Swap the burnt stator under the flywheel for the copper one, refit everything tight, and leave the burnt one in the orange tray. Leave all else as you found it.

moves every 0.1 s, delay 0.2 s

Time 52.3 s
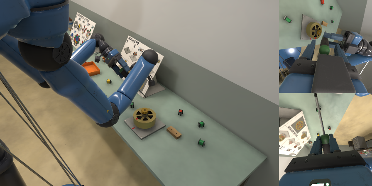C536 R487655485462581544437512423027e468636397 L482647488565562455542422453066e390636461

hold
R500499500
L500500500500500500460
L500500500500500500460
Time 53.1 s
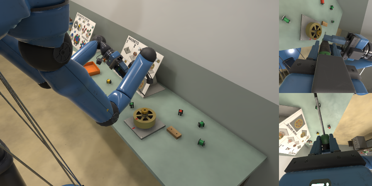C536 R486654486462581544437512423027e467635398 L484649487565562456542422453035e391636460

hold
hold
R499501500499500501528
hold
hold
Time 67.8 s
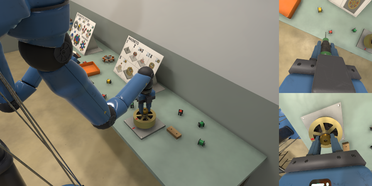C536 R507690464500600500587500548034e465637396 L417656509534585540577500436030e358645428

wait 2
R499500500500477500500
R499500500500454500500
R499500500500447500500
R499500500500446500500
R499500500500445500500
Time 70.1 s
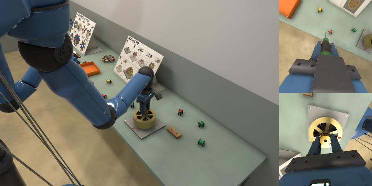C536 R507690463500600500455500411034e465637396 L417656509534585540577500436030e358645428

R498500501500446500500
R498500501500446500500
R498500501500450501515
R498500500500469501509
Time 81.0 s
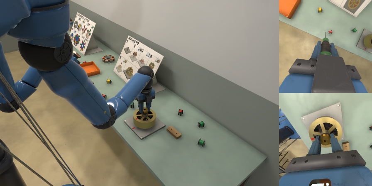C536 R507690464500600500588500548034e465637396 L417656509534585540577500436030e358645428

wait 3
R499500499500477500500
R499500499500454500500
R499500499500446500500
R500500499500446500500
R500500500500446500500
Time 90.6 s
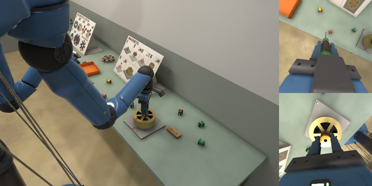C536 R507689463500600500484500401034e465637396 L417656509534585540577500436030e358645428

R498500500499450500500
R499498500499469500500
R499496500500489501500
hold
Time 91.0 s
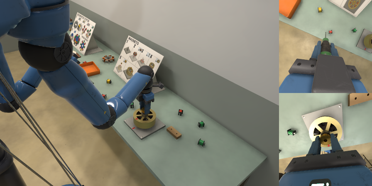C536 R507689463501600500560499420034e465637396 L416656509534585540577500436030e358645428

hold
hold
R499489500
R498481501500499500500
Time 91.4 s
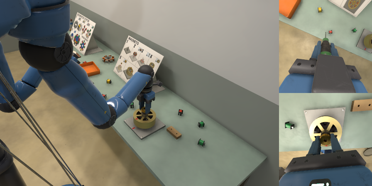C536 R507688463500600500568500427034e465637396 L417656509534585540577500436030e358645428

R493480507500498500500
R486484515500495500500
R474493527500491500500
R462502535500488500500
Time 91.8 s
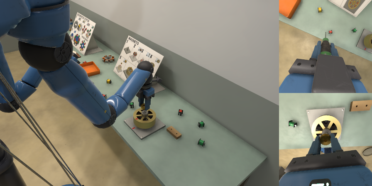C536 R506682465500600500569500428034e465636397 L417656509534585540577500436030e358645428

R456506538500487500500
R455509535500488500500
R463519525501490500500
R474532515501493501500
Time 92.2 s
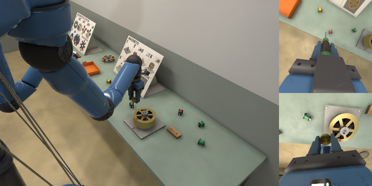C536 R491682478500600499580499440034e461634405 L417656509533585540577500436030e358645428

R488542506
R497546501
R501543499501500500500
R501536499
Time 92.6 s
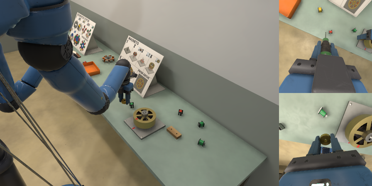C536 R478695486500600499586500449034e457632410 L416656509534585540577500436030e358645428

R500525499
R500515499500500499518
R501506499
hold
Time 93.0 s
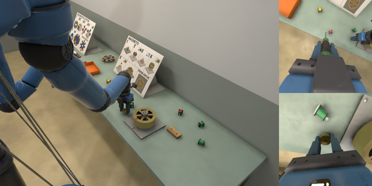C536 R478711486500600500586500449034e458630412 L417656510534585540577500436030e358645428

hold
R500500500
hold
hold
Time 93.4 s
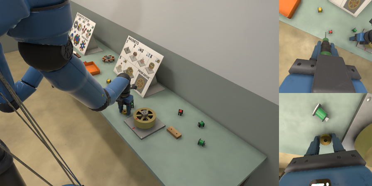C536 R479713486501600500586499449050e458630413 L416656509534585540577500436030e358645428

hold
R500491500
R500481500
R500468499
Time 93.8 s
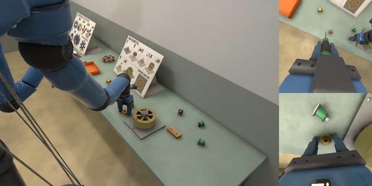C536 R479712486501600499586499449052e458630413 L416656509534585540577500436030e358645428

R500457499
R503452498500502501500
R507455495500504501500
R519465487500510500500
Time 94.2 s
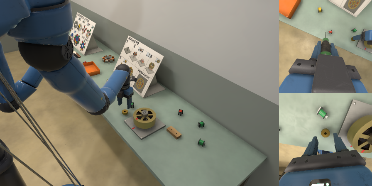C536 R479696486501600500586500449052e457632410 L416656509534585540577500436030e358645428

R531477479499517500503
R540487471499522500500
R543492465499524500500
R540495465499523500500
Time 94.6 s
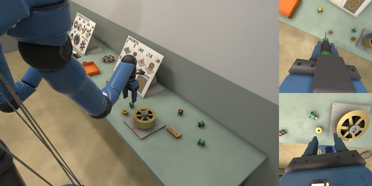C536 R489683479500600500575500433052e460633406 L416656510534585540577500436030e358645428

R533498469500521500500
R521508478500514500500
R511520488499507500500
R505527496499503499500
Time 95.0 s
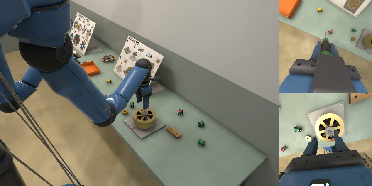C536 R505682465500600500549500413055e464636398 L417656509534585540577500436030e358645428

R502528500500501499500
R500522500
R499513499500500500460
R499505499500500500460
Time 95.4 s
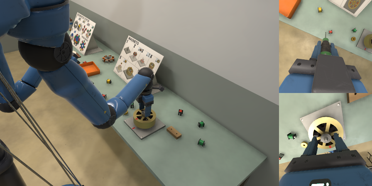C536 R507693463500600499545499411055e465637396 L416656510534585540577500436030e358645428

R500501500501500500460
R500500500500500500460
R500499500500500500465
hold
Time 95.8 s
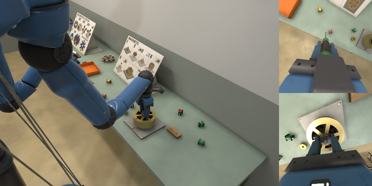C536 R507695463500600500545500411035e465637396 L416656509534585540577500436030e358645428

hold
hold
R500491501
R500481501
R500465501
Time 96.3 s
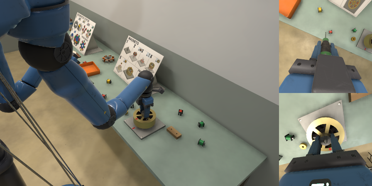C536 R507695463500600500545500411035e465637396 L416656509534585540577500436030e358645428

R500453501
R500447500
R501451499
R506468492500502500500
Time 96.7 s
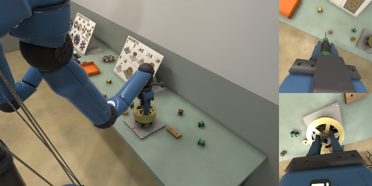C536 R507683463500600499545500411035e465637397 L417656510533585540577500436030e358645428

R513485482500505500500
R521499470500509500500
R526507460500512500500
R525510453500513500500
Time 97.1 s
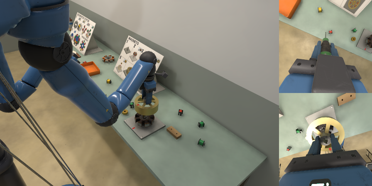C536 R510670460500600500542500409035e467636397 L416656510534585540577500436030e358645428

R522509450500513499500
R518508450500513499500
R514509453500512500500
R510515462499510500500
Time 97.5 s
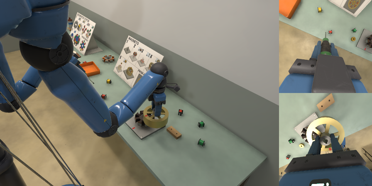C536 R521675440500600500523500403035e467639386 L417656509534585540577500436030e358645428

R506522472499507500500
R503532484500504500500
R501538494
R499536500
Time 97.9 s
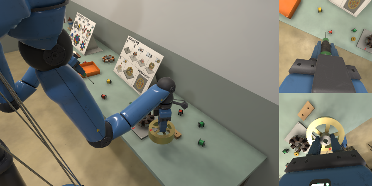C536 R526683423499600500508500400035e463642378 L417656509534585540577500436030e358645428

R499529501
R499518500
R499511500500500499520
R499504500
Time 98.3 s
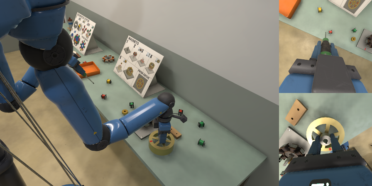C536 R526699422499600500507500400035e461643376 L417656509533585540577500436030e358645428

hold
hold
hold
hold
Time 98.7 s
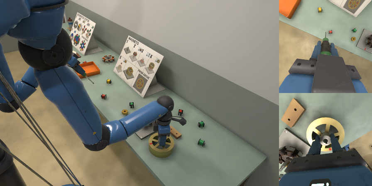C536 R526702422500600500507500400039e461643376 L416656509534585540577500436030e358645428

R500500500
hold
hold
R500492500 L507502501501507503500
R500484500 L516505503502515507500
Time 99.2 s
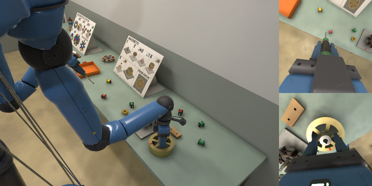C536 R526702422500600500507500400055e461643376 L416656509534585540577500436030e358645428

R502481499 L526509503504524511500
R505481497500501501461 L534512503506531513500
R514482492500504501500 L539512501506535514500
R522484487500507500500 L539510499505536514500
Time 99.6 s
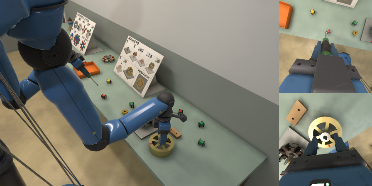C536 R527696421500600500507500400055e461643376 L425659511533588535555512418030e362645433

R520486487500506500500 L540507496506537513500
R514490490499504500500 L540506494506538512500
R507495495 L540504492505538511500
R502498498500501500500 L539502490505537511500
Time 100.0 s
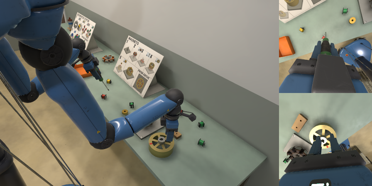C536 R535689417500600500499500400024e466642377 L443664510530592525499526403030e372644443

L539501488505538511500
R499500500 L539500485505538510500
L538498482505538509500
L537496481504539509500
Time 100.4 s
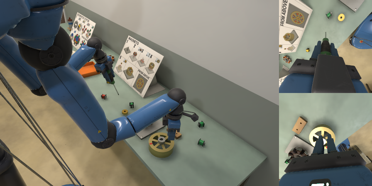C536 R536688416500600500497500400016e467641377 L461665505525596515442527423030e385640451

L536494478504539508500
L536493476503539508500
L535492474503539508500
L534490472503539507500
